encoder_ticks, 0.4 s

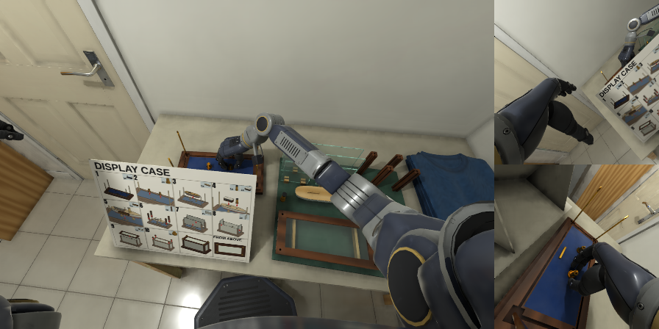R joints 18 44 -58 58 70 -63 -60, 538 -15 849, 0 5 -100, 21 98 5, 23, tips 15 28 125, 24 66 126, 6 66 126, -10 39 64, -22 40 57. L joints 93 67 -45 102 98 -94 -27, 382 407 1192, 18 -11 -98, -85 49 -21, 96, tips 15 12 123, 21 -106 124, 4 -106 125, -13 -107 122, -28 -104 102. Torso joints 660. Base. Head -9 56. Camera 103 -9 1509, 54 -8 -83, -15 -99 0
2255,2547,1392,2704,2842,1335,1369,23,15,28,125,24,66,126,6,66,126,-10,39,64,-22,40,57,3109,2809,1541,3208,3168,976,1745,96,15,12,123,21,-106,124,4,-106,125,-13,-107,122,-28,-104,102,660,0,0,2048,1951,2691

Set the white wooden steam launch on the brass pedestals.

2270,2582,1381,2762,2846,1299,1429,23,14,28,125,24,66,126,6,66,126,-10,39,66,-22,40,58,3109,2809,1542,3208,3168,976,1745,96,15,12,123,21,-106,124,4,-106,125,-13,-107,122,-28,-104,102,660,0,0,2048,1951,2691
